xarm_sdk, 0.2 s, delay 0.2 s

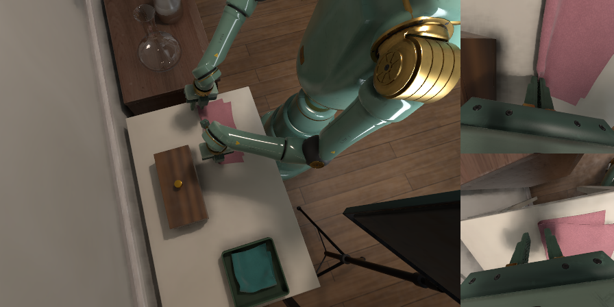R 494 71 854, 26 8 -96, -91 -31 -27, 29. L 410 270 843, 7 3 -100, -95 -31 -8, 3. Base. Camera 351 517 1738, 1 -28 -96, -100 -4 0
right.set_servo_cartesian([494.3, 71.4, 854.0, -164.3, -0.4, -71.3])
right.set_gripper_position(220)
left.set_servo_cartesian([410.2, 270.3, 843.2, -175.6, 0.2, -72.0])
left.set_gripper_position(21)
base.move(0.0, 0.0, 0.0)

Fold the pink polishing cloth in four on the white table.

right.set_servo_cartesian([459.7, 64.3, 869.6, -166.9, -0.1, -71.2])
right.set_gripper_position(298)
left.set_servo_cartesian([409.6, 270.4, 843.8, -176.1, 0.3, -72.0])
left.set_gripper_position(30)
base.move(0.0, 0.2, 0.0)
